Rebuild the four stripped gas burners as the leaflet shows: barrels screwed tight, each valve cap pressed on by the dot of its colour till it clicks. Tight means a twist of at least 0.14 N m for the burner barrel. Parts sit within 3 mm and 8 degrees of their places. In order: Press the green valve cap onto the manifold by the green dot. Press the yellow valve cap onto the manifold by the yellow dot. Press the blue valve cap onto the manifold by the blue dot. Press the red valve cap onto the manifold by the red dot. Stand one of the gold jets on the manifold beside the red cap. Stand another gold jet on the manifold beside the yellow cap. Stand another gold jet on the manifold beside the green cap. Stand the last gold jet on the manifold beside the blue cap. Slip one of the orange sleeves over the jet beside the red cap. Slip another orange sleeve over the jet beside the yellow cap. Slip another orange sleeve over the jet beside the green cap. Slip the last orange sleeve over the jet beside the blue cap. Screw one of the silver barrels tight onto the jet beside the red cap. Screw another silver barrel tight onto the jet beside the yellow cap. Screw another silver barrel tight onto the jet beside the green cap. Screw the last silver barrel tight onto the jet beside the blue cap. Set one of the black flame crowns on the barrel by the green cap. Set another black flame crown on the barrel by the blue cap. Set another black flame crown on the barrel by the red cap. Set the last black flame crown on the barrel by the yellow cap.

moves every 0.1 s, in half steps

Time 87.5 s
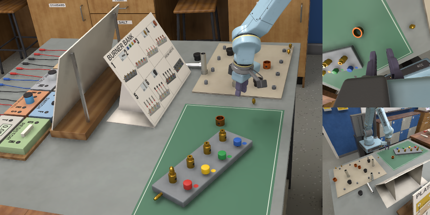C531 R545689574490599510570500572022e603578562

R558502584488500486500
R556508580488502486500
R552520572488502486500
R537538551491500491500
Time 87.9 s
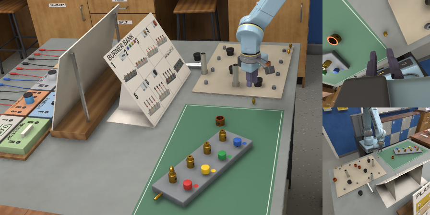C531 R557692590499600501570500571022e607578573

R521552530
R508556513
R501550506
R500536503
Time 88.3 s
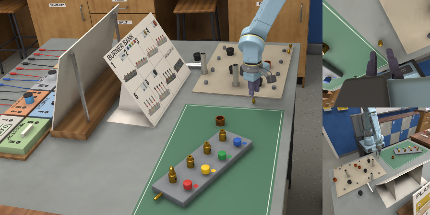C531 R558704593500600500570500571022e600583580

R502524501
R500512500
hold
hold
hold
